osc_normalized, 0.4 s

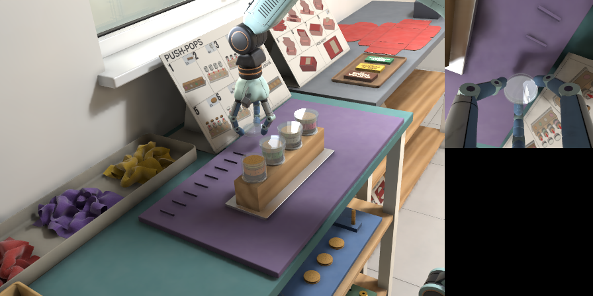R 568 16 55, 1 0 -100, 99 -10 1, 51, tips 0 -30 146, 31 18 146, -29 16 146. Base. Camera -99 985 651, 55 -68 -48, -81 -58 -10

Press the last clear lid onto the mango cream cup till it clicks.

[-0.252, 0.384, 0.338, 0.000, 0.000, 0.000, 0.50, 0.000, 0.000, 0.000, 0.000, 0.000, 0.000, -0.005, 0.003, 0.006, 0.000, 0.000, 0.000]
